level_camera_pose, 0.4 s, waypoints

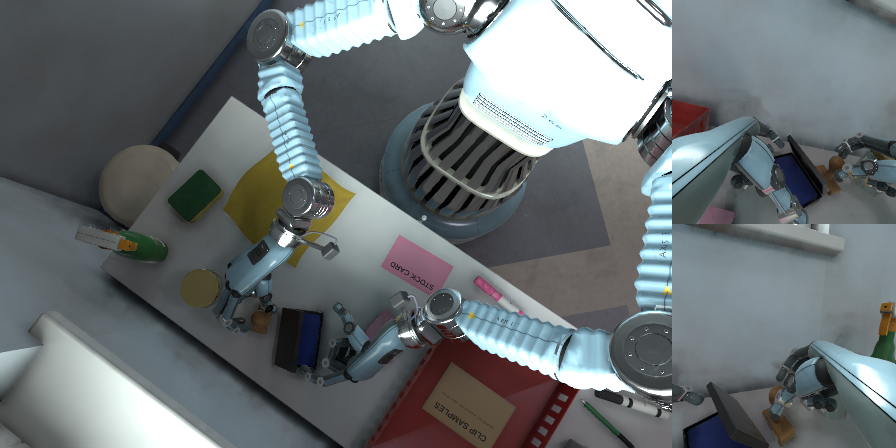R -153 870 -38, 17 77 -62, -87 -18 -46, 44, tips 17 59 127, 26 119 127, 7 120 127, -9 63 71, -21 61 62. L -30 871 -84, -67 58 46, 48 -15 87, 71, tips 16 -25 127, 16 -155 128, 7 -69 82, -9 -63 72, -21 -60 63. Camera 1672, -1 99 15, 100 1 0
R462717241517577438413482454044t500500500i500500500m500500500r500500500l500500500 L493718229433558546548485587071t500500500i500500500m500500500r500500500l500500500

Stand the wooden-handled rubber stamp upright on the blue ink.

R462719240517576438413482454039t500503500i500498500m500498500l501499501 L492718229433558547548485587071t500502500l501500500
